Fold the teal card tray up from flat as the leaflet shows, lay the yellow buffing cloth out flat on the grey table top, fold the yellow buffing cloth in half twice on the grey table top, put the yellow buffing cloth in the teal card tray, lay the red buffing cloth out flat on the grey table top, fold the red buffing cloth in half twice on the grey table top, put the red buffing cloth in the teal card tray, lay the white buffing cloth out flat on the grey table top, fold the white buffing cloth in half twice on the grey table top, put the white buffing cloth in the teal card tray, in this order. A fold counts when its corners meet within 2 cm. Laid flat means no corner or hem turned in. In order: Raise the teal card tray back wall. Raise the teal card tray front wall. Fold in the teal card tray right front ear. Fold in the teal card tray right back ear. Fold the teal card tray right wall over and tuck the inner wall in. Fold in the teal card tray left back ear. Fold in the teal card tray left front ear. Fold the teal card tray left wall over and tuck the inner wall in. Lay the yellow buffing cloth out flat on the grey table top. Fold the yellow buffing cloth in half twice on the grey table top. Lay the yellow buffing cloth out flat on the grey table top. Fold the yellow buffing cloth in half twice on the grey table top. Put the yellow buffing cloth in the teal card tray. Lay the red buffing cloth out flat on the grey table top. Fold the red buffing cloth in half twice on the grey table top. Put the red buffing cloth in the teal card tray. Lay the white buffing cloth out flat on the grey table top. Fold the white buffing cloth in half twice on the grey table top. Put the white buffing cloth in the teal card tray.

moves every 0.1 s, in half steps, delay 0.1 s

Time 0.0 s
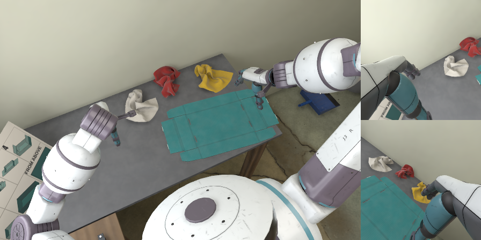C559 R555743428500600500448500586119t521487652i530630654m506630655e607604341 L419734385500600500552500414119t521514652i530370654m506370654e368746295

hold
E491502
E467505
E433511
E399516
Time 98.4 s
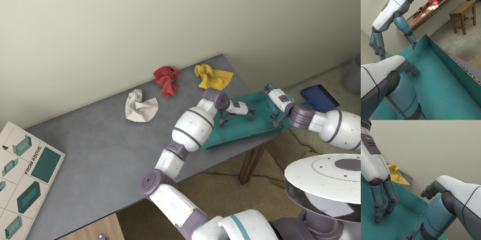C559 R590796450490593536475463589114t523493653i530625655m506630654e710760363 L551812436501600502404501473119t521520648i530365650m506361649e464773340

hold
Rt500499499
hold
hold
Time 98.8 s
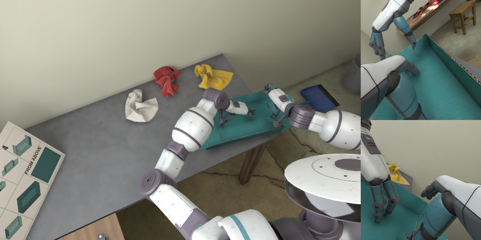C559 R590796450490593536475463589114t523493653i530625655m506630654e710760363 L551812436501600501404501473119t521520648i530365650m506361649e464773340

Rt500501500
Rt500501500
Rt500499500
hold
R502504504
R509502509t500501500
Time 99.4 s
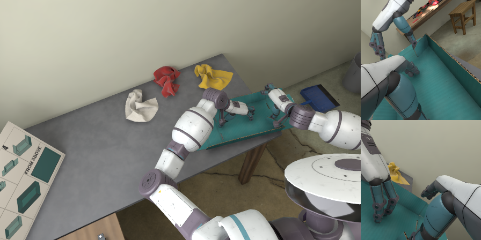C559 R590796450490593536475463589115t522492652i530625655m506630654e710760363 L551812436501600502404501473119t521520648i530365650m506361649e464773340

R519498514t500501500
R530496519500502502500
R536492522t500498499
R536486524t499494500
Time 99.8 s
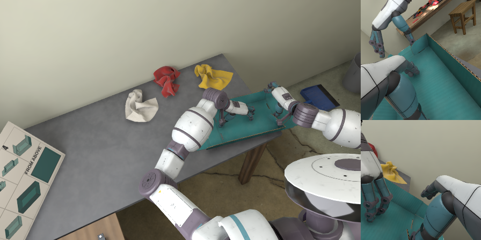C559 R596795453490593536476463590114t522493652i530625655m506630654e714756362 L551812436501600502404501473119t521520648i530365650m506361649e464773340

R532480523t499494500
R530476523t500496500
R526474525498500500500
R519480526490500497500e507468515
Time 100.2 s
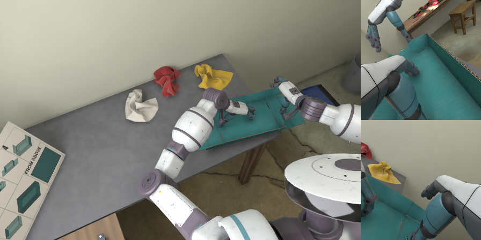C559 R602790457490593536476463590119t521487652i530625655m506630654e717751361 L551812436501600502404501473119t521520648i530365650m506361649e464773340

R513490526481500494500
R509498525473500491500
R505504525467500491500
R505506525465500490500
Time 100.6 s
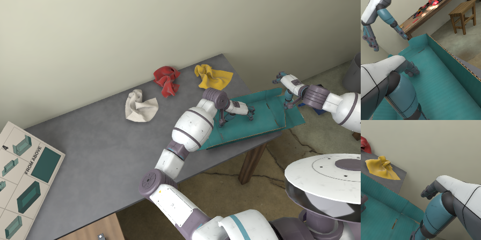C559 R605788461494597522474477594119t522487652i530625655m506630654e716746366 L551812436501600502404501473119t521520648i530365650m506361649e464772340

R503506524465500490500
R503506528467500491500
R503508532467500491500
R502510534465500490500
